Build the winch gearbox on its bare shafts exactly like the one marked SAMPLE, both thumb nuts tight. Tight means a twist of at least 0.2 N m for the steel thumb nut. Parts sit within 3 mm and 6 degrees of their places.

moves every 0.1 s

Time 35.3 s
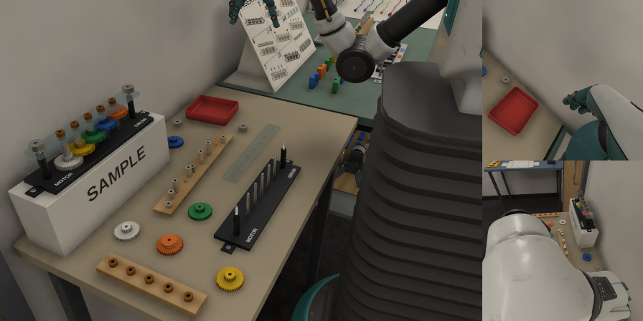C537 R511586521500600500404500529096t515488623i521606624m504606625r487607622l472604602e576601494

R501498498
B499503504
B497510514
R500498497 B495520528
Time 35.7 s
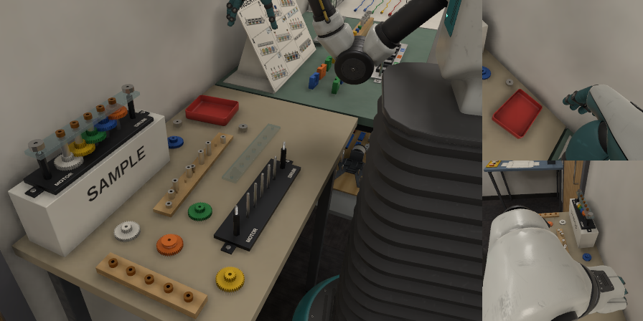C537 R509587516500600499403500526096t515488623i521606624m504606625r487607622l472604602e574601491

B492530542
B488539553
B485546563
B484550570
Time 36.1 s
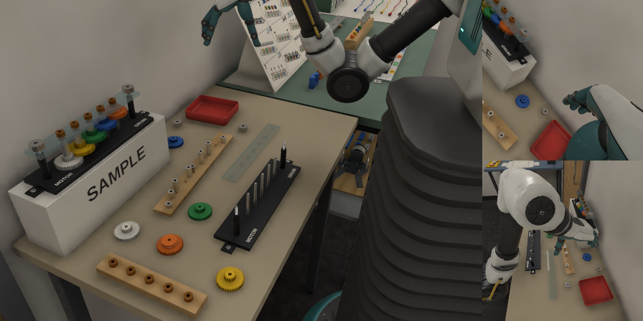C537 R495586478500600500400500510096t515488623i521606624m504606625r487607622l472604602e564601467

B483553575
B483553575
B483552574
B484549569
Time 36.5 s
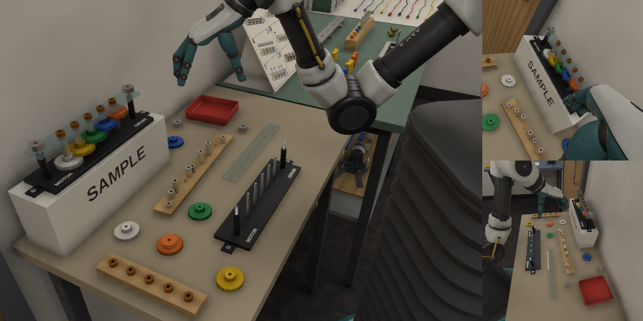C537 R487586428500600500401500488096t515488623i521606624m504606625r487607622l472604602e557601434

B486544561
B488537553
B491528541
B495520527
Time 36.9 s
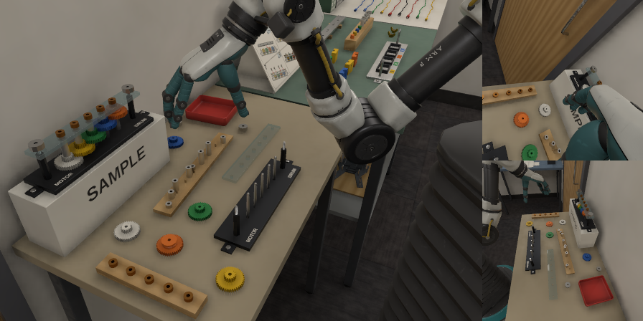C537 R488586394500600500404500473096t515488623i521606624m504606625r487607622l472604602e557601409

B498509512
hold
hold
hold
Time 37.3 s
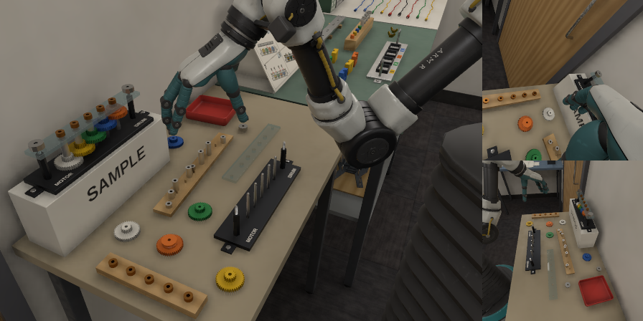C537 R488586393500600500404500472096t515488623i521606624m504606625r487607622l472604602e557601405

hold
hold
hold
hold
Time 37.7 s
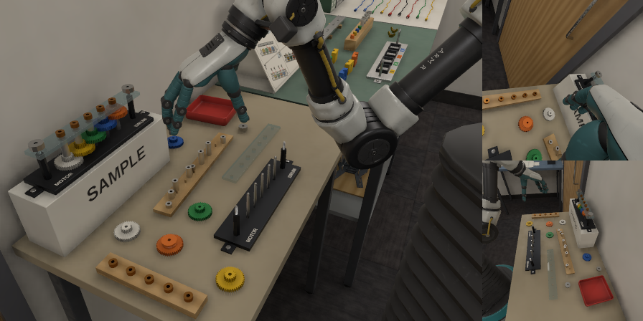C537 R488586392500600500404500472096t515488623i521606624m504606625r487607622l472604602e557601405

hold
hold
hold
hold
R502499498e503499503
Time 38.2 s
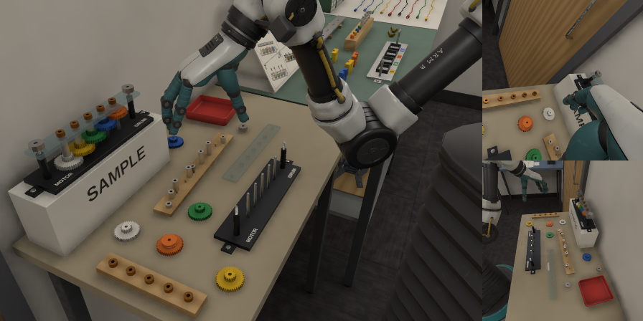C537 R488586393500600500404500472096t515488623i521606624m504606625r487607622l472604602e557601405

R501499499e507496504
Re510493505
Re513491506
Re514490505
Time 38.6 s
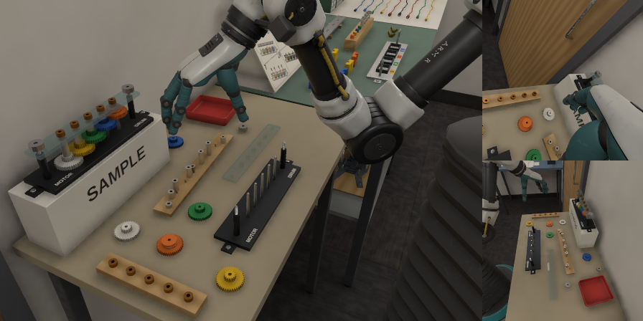C537 R488586393500600500404500472096t515488623i521606624m504606625r487607622l472604602e560599406

Re515489505
Re515489505
Re514489505
R502499499e512490505
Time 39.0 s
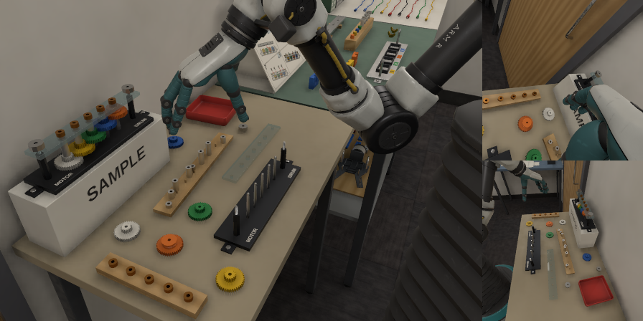C537 R488586393500600500404500472096t515488623i521606624m504606625r487607622l472604602e566594407

Re509492504
R501498499
hold
R501499499
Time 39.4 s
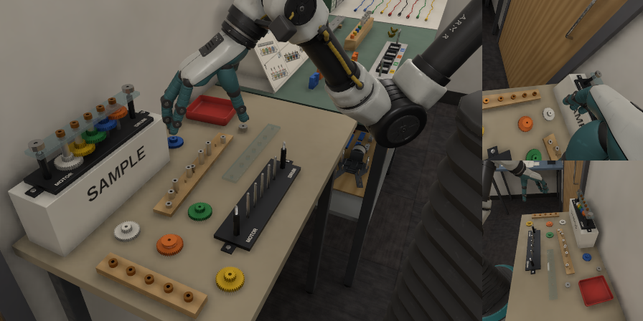C537 R488586393500600500404500472096t515488623i521606624m504606625r487607622l472604602e568591407

hold
hold
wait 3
Ri501500500r500492501l500499501
Ri502500500m501500500r500462496l502480507
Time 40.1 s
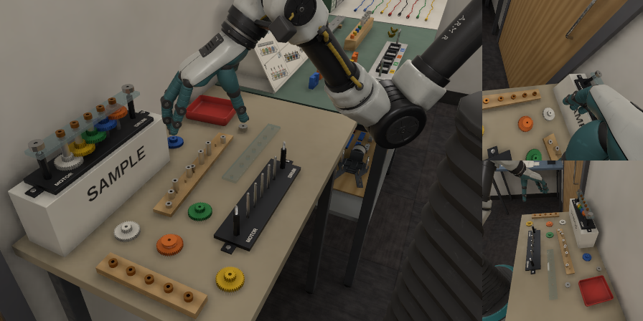C537 R488586393500600500404500472096t515488623i521606624m504606625r487605622l472604602e568592407

Rm502500500r502437471l505448499
Ri502500500r502445450l507437472
Rr502471450l505456452
Rr501494474l502485459
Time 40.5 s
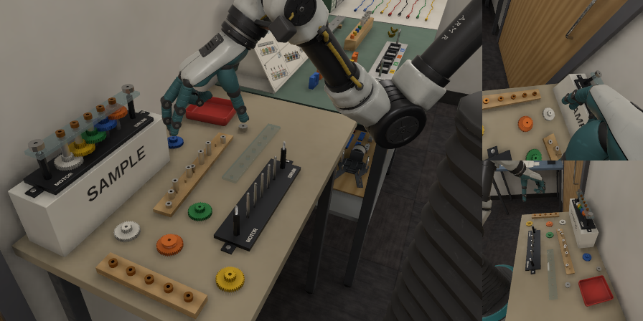C537 R488586393500600500404500472096t515488623i524605624m506606625r490540577l479539580e568592407

Rl500500480
Rr501500498
R501499500t500511501i500485501m500488500r500501496l501500498
R501499503500501500500t500512501
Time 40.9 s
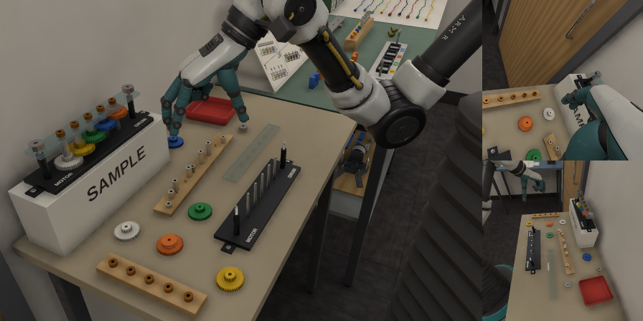C537 R488586393500600500404500472096t515490624i524602625m506604625r490540568l479539560e568592407

R501501507500502500500t500513501i500487500m500488500
R502504512500503500500t500512500i500490500m500488500
R502507518500505500500t500513500i500488500m500488500
R502509522500506501500t500512500i500488500m500488500
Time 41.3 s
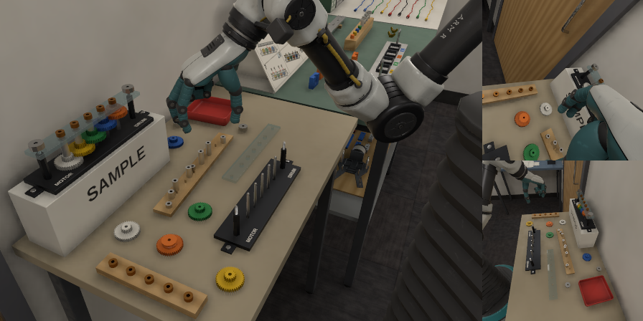C537 R488588397500600500403500476068t515504624i524587626m506589625r490540566l479539560e570592414

R502511526500507500500t500511500i500489500m500488500
R502513530500508500500t500511500i500495500m500488500
R502514533500509500500t500509500i500495500m500495500
R502515535500509500500t500502500i500497500m500496500
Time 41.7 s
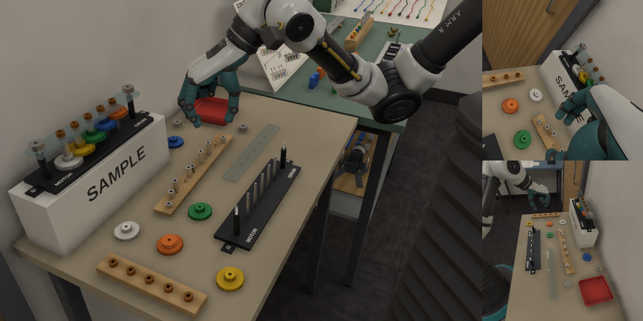C537 R489594410500600500401500488039t515520624i524574626m506573625r490540566l479539560e576592431

R502516538500510501500t500502500
R502517540500511501500t500504499i500497499m500495499
R502518541500511500500t500502500i500499500m501499500
R502519541501511500500t500505499i500497499m500497499r500500499l500500499
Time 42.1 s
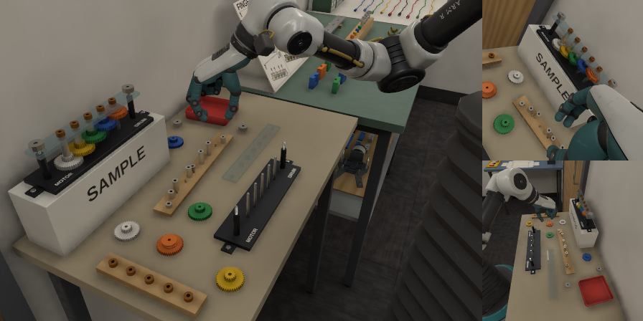C537 R489602427500600499400500503032t515523624i524571625m506570625r490540566l479539560e584585452

R502520542501511500500t500499500i500501500m500501500r500499500l500501500
R502519541500511500500i500501500r500499500l500500501
R501520542500512500500r500500501l500500501
R501521542500511501500
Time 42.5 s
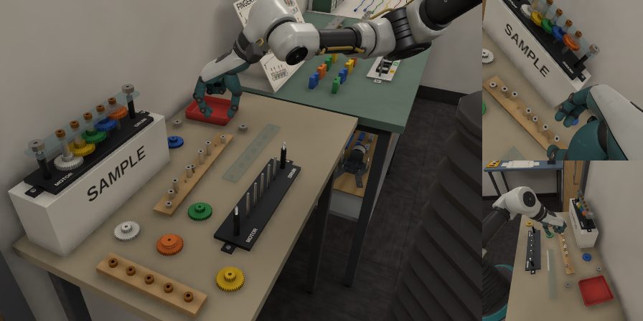C537 R490611445501600500402501519033t515523624i524571625m506571625r490540566l479539560e590574466

R501521539501511501500
R501521536501510500500
R501523532500510500500
R500523529500509500500
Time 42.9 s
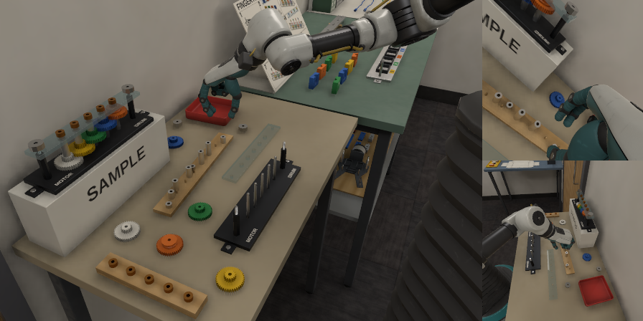C537 R490621461500600500406500534034t515522624i524571625m506571625r490540567l478539560e593570471

R500523524501509500500
R500522519501508500500
R501521514500506500500
R500518510500505501500
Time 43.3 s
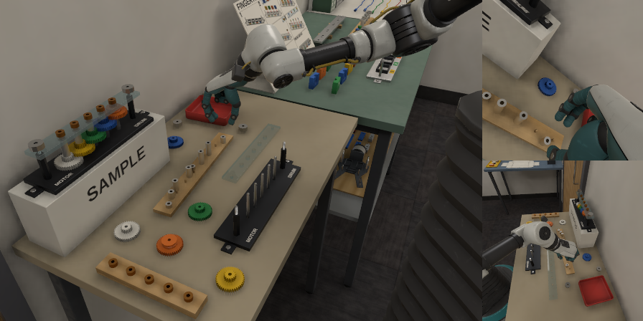C537 R490630469500600500410500543034t515522624i524571625m506571625r490540567l478539560e593574467

R500514507501504501500
R500508504501503500500
R499503502
hold
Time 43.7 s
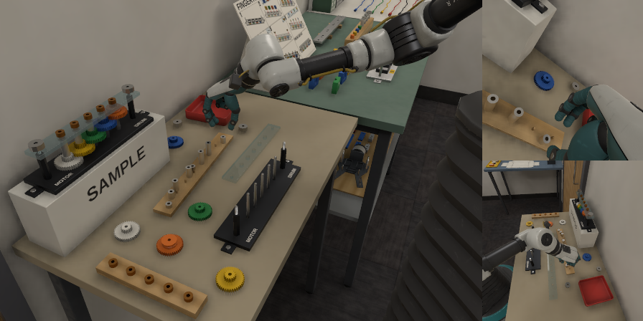C537 R490635472500600500412500548034t515522624i524571625m506571625r490540567l478539560e593578464

R500499499
R501499499
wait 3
R500497498
hold
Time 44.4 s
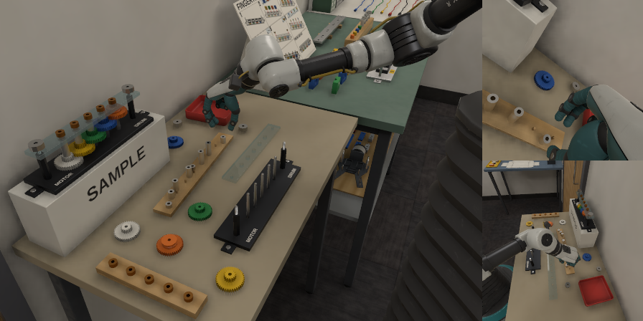C537 R490635472500600500412500548034t515522624i524571625m506571625r490540567l478539560e593578464

hold
R501497499
hold
hold
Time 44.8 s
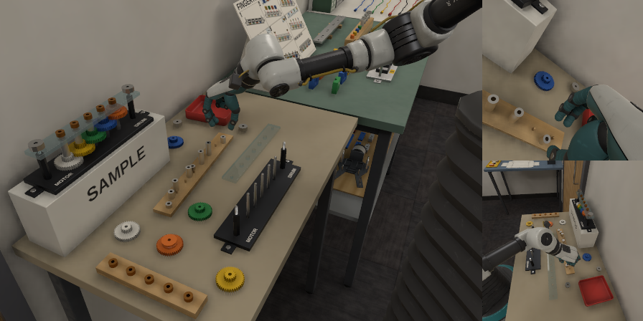C537 R490635472500600500412500548034t515522624i524571625m506571625r490540567l478539560e593577464

R500501499
R501503499
R501507499
R502509499
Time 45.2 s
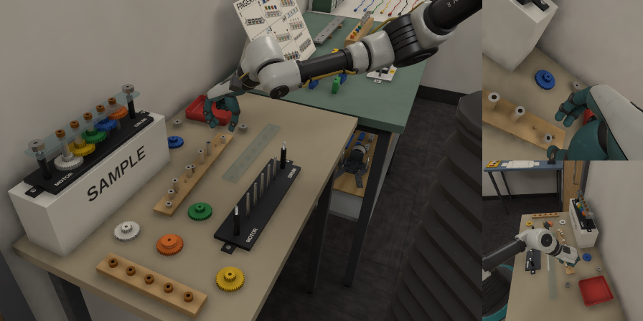C537 R490637472500600500412500548034t515522624i524571625m506571625r490540567l478539560e593578463

R502512498
R502513499
R501513499
R501512499
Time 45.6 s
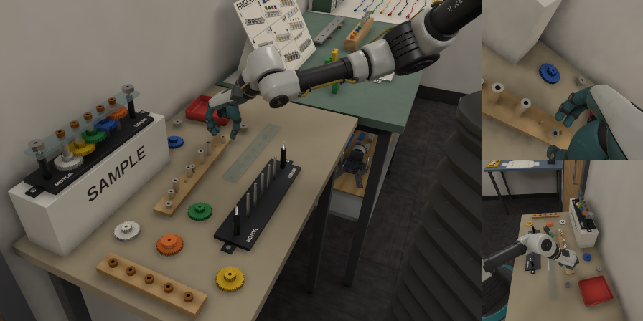C537 R491643472500600500412500548034t515522624i524571625m506571625r490540567l478539560e593582459

R500509499
R500505499499501500500
R500501499
R501499499
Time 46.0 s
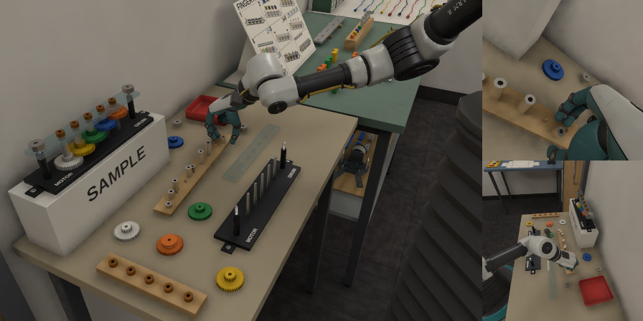C537 R491646472500600499412501548034t515522624i524571625m506571625r490540567l478539560e592583458

hold
hold
hold
R500498499t500504500i500496500m500496500
hold
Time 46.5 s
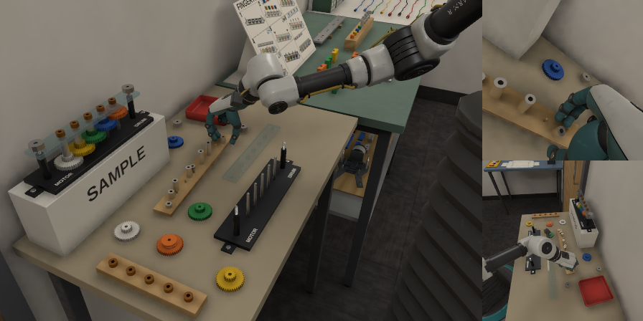C537 R491646472500600499413500548031t515524624i524570625m506570625r490540567l478539560e593583458

Ri500496500m500496500
Rt500503500i500496500m500496500
Rt500503500i500496500m500496500
Ri500496500m500496500
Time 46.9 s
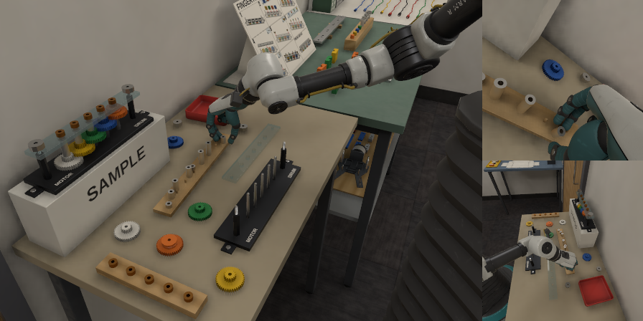C537 R491646472500600499412500548022t515528624i524565625m506565625r490540567l478539560e592583458

Rt500503500i500496500m500495500
Rt500503500i500496500m500495500
Rt500503500i500496500m500495500
Rt500503500i500496500m500495500
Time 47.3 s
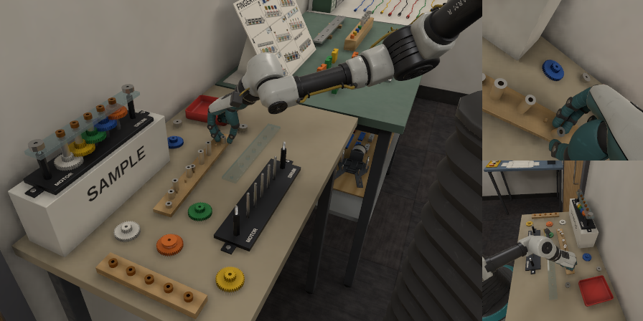C537 R491646472500600499412500548014t515531624i524560625m506559625r490540567l478539560e592583458

Rt500503500i500495500m500495500
Rt500503500i500495500m500495500
Rt500498500i500495500m500495500
Ri500495500m500495500
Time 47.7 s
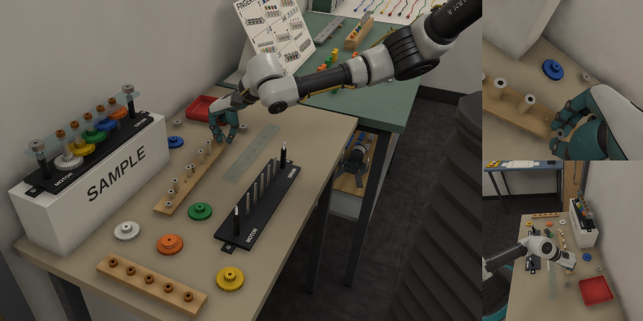C537 R491646472500600499413500548008t515531624i524555626m506554626r490540567l478539560e592583458

Rt500504499i499499499m500499499r500500499
Rt501513497i499498498m500498498r500500497l501500498
Rt502520494i498496497m500497497l501500497
Ri498493497m500494496r500500497
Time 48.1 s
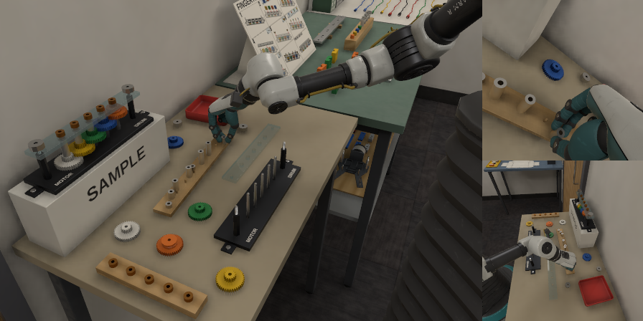C537 R491646472500600499413500548004t516536623i524556625m506554625r490540564l479539558e592583458

Rt501515495i498491497m499492496r500500497l501500497
Rt501513496r500500497
Rr500500497l501500498
Rt501514495r500500497l500500498
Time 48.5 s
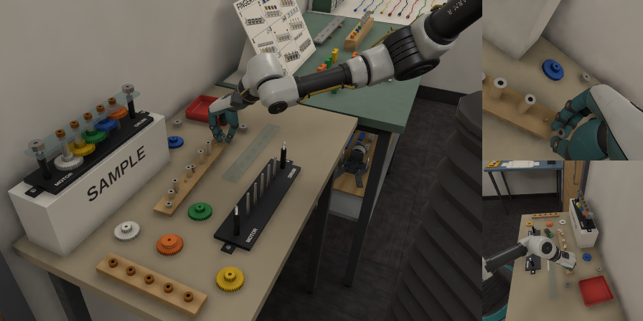C537 R491646472500600499413500548004t515535624i524555625m505553624r490540561l479539555e592583458

hold
Rm500494497r500501497l500500498
hold
R500498499l500501498
R500495499
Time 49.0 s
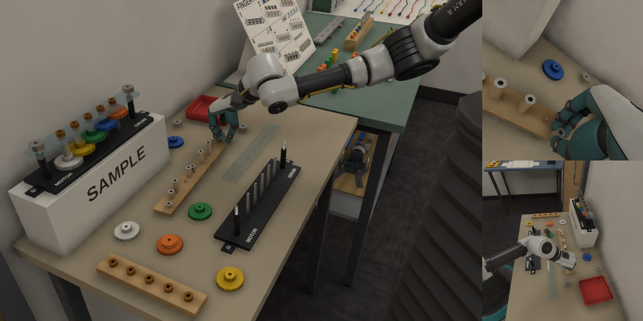C537 R491646472500600499413500548003t515536624i524555625m506553625r490540558l479539553e592583458

R501492499r500501499
R501487499
R501483499l500501499
R500477499r499501499
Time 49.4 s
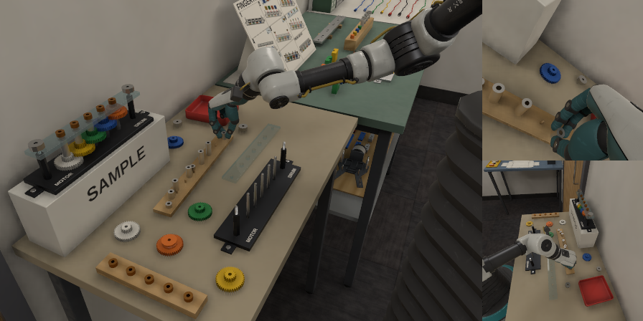C537 R491641472500600499413500548003t515536624i524555625m506553625r490541557l478540552e593581460

R500474499
R501470497
R502468494
R506471484501499500500
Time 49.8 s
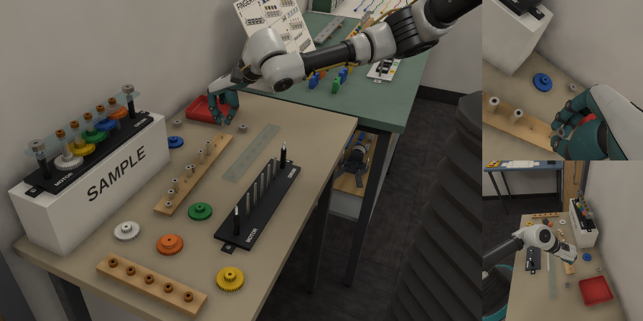C537 R491630471500600500413500548003t515536623i524555625m506553625r490542556l478541551e594574468

R511477474
R514486467500500500500
R515492463
R516498460
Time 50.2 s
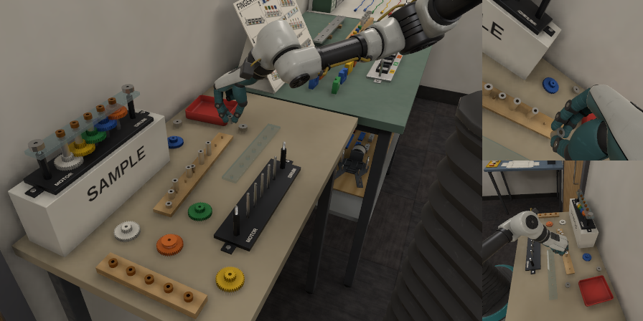C537 R496624461499600500412499548003t515536623i524555625m506553625r490542556l478541551e597574468

R516499460
R516500460
R516499462
R516499462
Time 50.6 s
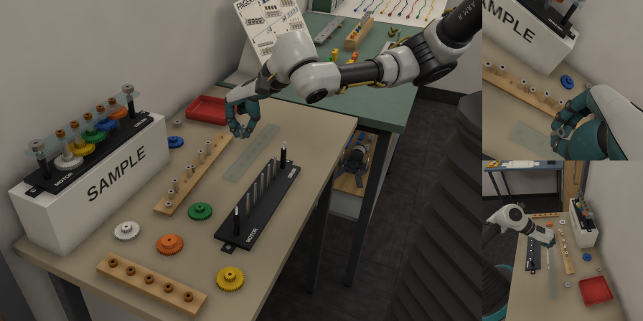C537 R503624443499600500412499548003t515536623i524555625m506553625r490542556l478541551e602587455

R514499462
R513500464
R512500466
R511500471
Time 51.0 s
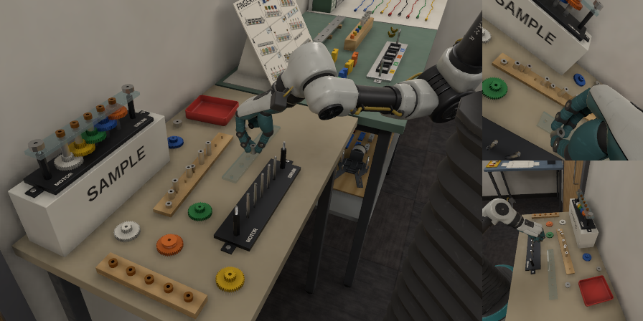C537 R509624428499600500412500548003t515536623i524555625m506553625r490542556l478541551e606598435

R510499475
R508500479
R506501483
R504502489
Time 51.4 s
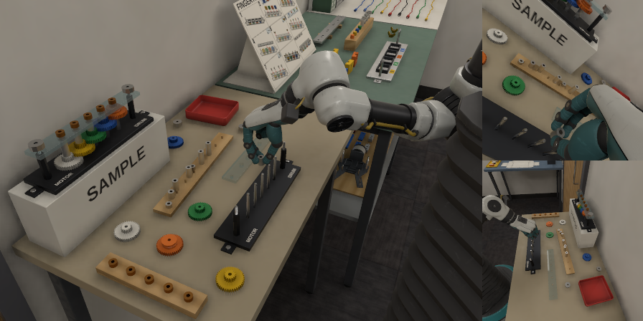C537 R512624419500600500412500548003t515536623i524555625m506553625r490542556l478541551e609601421

R502503494
hold
hold
hold
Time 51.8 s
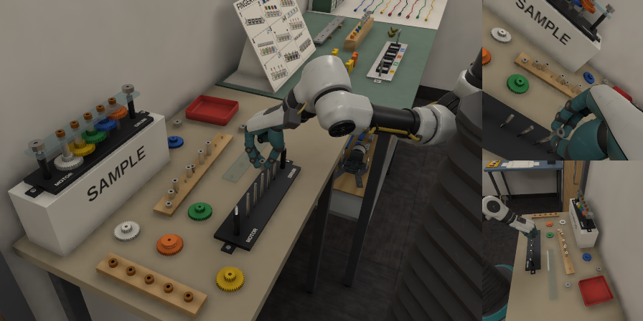C537 R513626418500600500412500548003t515536623i524555625m506553625r490542556l478541551e610602419

R500501500
R501503500
R501505501
R501505500
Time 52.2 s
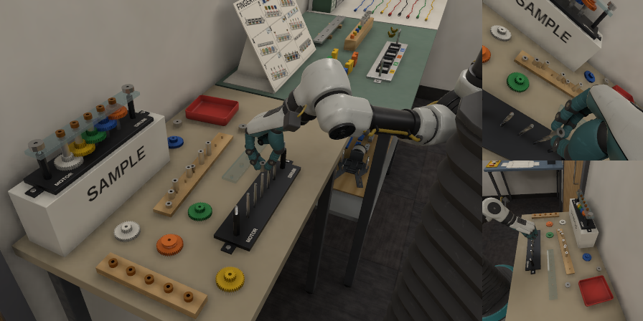C537 R513627419500600500412500548003t515536623i524555625m506553625r490542556l478541551e611602420

R500505500
R501504499
hold
Rt500513495i498490496r500501499l500501500
